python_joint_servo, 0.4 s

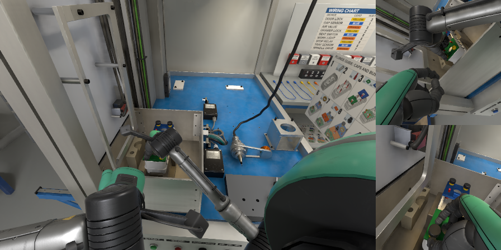R joints 9 12 -11 115 -6 -77 60, 522 -197 980, 31 28 -91, 78 -62 8, 15, tips 15 26 124, 15 68 126, 6 44 74, -10 40 66, -22 39 60. L joints 81 15 -91 130 34 -103 68, 319 -63 1072, 26 25 -93, -83 55 -9, 0, tips 33 -78 95, 29 -110 121, 5 -40 64, -10 -37 59, -22 -38 54. Torso joints 364. Base. Head -36 36. Camera 84 -52 1437, 65 -47 -60, -58 -81 2
right.servo_j([0.151, 0.214, -0.188, 2.013, -0.106, -1.338, 1.045])
right.gripper.move(0.015)
right.move_thumb(0.015, 0.026, 0.124)
right.move_index(0.015, 0.068, 0.126)
right.move_middle(0.006, 0.044, 0.074)
right.move_ring(-0.010, 0.040, 0.066)
right.move_little(-0.022, 0.039, 0.060)
left.servo_j([1.407, 0.259, -1.586, 2.277, 0.588, -1.805, 1.196])
left.gripper.move(0.000)
left.move_thumb(0.033, -0.078, 0.095)
left.move_index(0.029, -0.110, 0.121)
left.move_middle(0.005, -0.040, 0.064)
left.move_ring(-0.010, -0.037, 0.059)
left.move_little(-0.022, -0.038, 0.054)
torso.move(0.364)
base.move(0.000, 0.000, 0.000)
head.move(-0.621, 0.620)

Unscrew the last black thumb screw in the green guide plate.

right.servo_j([0.160, 0.244, -0.177, 2.003, -0.026, -1.326, 0.976])
right.gripper.move(0.006)
right.move_thumb(0.015, 0.032, 0.124)
right.move_index(0.016, 0.059, 0.126)
right.move_ring(-0.010, 0.040, 0.065)
right.move_little(-0.021, 0.039, 0.060)
left.servo_j([1.407, 0.258, -1.586, 2.276, 0.588, -1.805, 1.195])
left.move_index(0.029, -0.109, 0.121)
left.move_ring(-0.009, -0.038, 0.060)
